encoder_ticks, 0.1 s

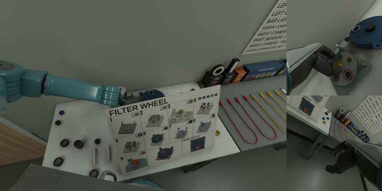R joints -52 10 56 129 70 -60 -38, 142 -466 86, 0 0 -100, 100 0 0, 44, tips 15 17 124, 24 76 126, 7 77 125. L joints 76 40 -110 104 26 -65 101, 487 187 53, 0 -1 -100, -98 -18 1, 27, tips 15 -25 125, 24 -67 125, 6 -67 125. Torso joints 367. Base. Head 10 52. Camera 122 14 616, 60 11 -79, 18 -98 0
1451,2159,2681,3511,2844,1361,1620,44,15,17,124,24,76,126,7,77,125,2918,2498,801,3235,2342,1304,3194,27,15,-25,125,24,-67,125,6,-67,125,367,0,0,2048,2166,2641

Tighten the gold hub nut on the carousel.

1452,2159,2680,3509,2843,1362,1618,44,15,18,124,24,76,126,7,77,125,2867,2400,876,3165,2409,1062,3413,28,15,-25,125,24,-68,125,6,-68,125,368,0,0,2048,2165,2641
